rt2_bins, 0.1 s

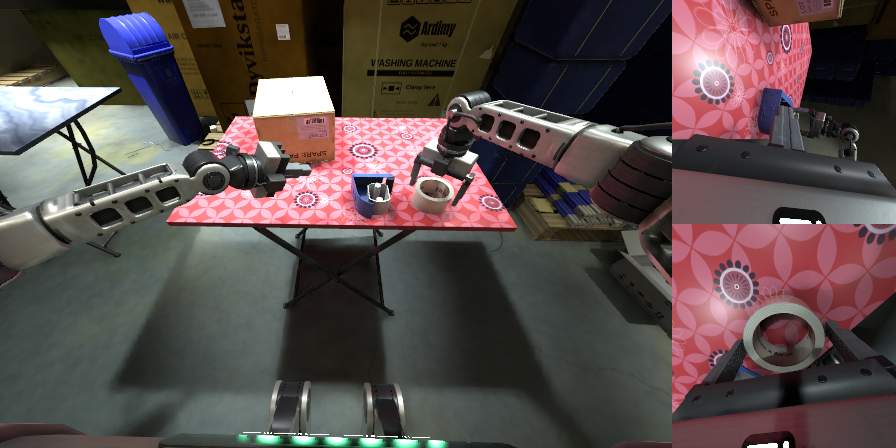R 589 -247 42, 1 0 -100, -64 -77 0, 110. L 560 84 122, 59 -70 -40, 5 -46 88, 0. Camera 117 2 450, 65 1 -76, 2 -100 0

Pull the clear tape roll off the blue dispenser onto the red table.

0 128 128 134 128 128 128 0 128 128 128 128 128 128 167
